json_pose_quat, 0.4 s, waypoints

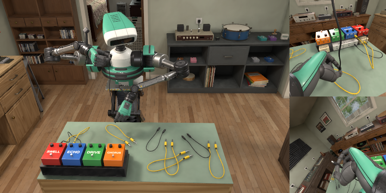R 497 30 512, 0 96 -26, 100 0 0, 0, tips 18 36 106, 19 56 107, 6 45 63, -10 43 56, -22 42 51. L 490 8 110, -3 -54 -84, -100 -1 4, 0, tips 15 -36 124, 16 -56 125, 7 -44 68, -10 -40 60, -21 -40 54. Base. Camera 1640 275 992, -85 -6 -53, -5 100 -3
{"right": {"position": [0.497, 0.030, 0.512], "rotation": [0.429, -0.562, -0.562, -0.430], "gripper": 0.000, "thumb": [0.018, 0.036, 0.106], "index": [0.019, 0.056, 0.107], "middle": [0.006, 0.045, 0.063], "ring": [-0.010, 0.043, 0.056], "little": [-0.022, 0.042, 0.051]}, "left": {"position": [0.490, 0.008, 0.110], "rotation": [0.212, 0.685, -0.672, 0.184], "gripper": 0.000, "thumb": [0.015, -0.036, 0.124], "index": [0.016, -0.056, 0.125], "middle": [0.007, -0.044, 0.068], "ring": [-0.010, -0.040, 0.060], "little": [-0.021, -0.040, 0.054]}, "base": [0.000, 0.000, 0.000]}

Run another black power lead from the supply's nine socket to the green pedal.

{"right": {"position": [0.497, 0.028, 0.510], "thumb": [0.019, 0.042, 0.103], "index": [0.020, 0.049, 0.104]}, "left": {"position": [0.490, 0.009, 0.110], "rotation": [0.214, 0.685, -0.672, 0.183], "thumb": [0.017, -0.049, 0.119], "index": [0.018, -0.044, 0.120], "middle": [0.007, -0.044, 0.064], "ring": [-0.010, -0.041, 0.057], "little": [-0.021, -0.040, 0.053]}, "base": [0.000, 0.001, 0.001]}
